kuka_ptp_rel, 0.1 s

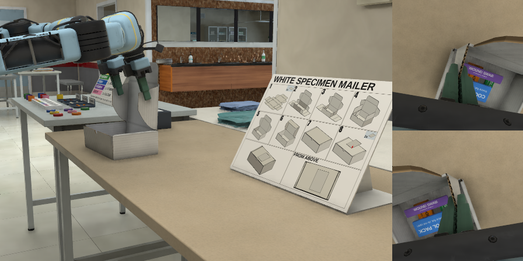R joints 131 13 -90 65 84 -88 60, 662 -79 190, 28 -5 -96, -14 -99 1, 2. L joints 137 20 -102 71 -87 81 58, 662 130 190, 28 4 -96, 13 -99 -1, 2. Torso joints 363. Base. Camera 3 -1356 331, 54 82 -17, 83 -55 0

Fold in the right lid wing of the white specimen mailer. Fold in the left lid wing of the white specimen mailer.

R: PTP_REL {A1 0.39, A2 0.02, A3 0.40, A4 0.04, A5 -0.05, A6 -0.45, A7 -0.03}
R: GRIP(0.2)
L: PTP_REL {A1 0.32, A2 0.06, A3 0.51, A4 0.02, A5 -0.11, A6 0.53, A7 -0.02}
L: GRIP(1.9)
SET_torso({t1 -3.8})
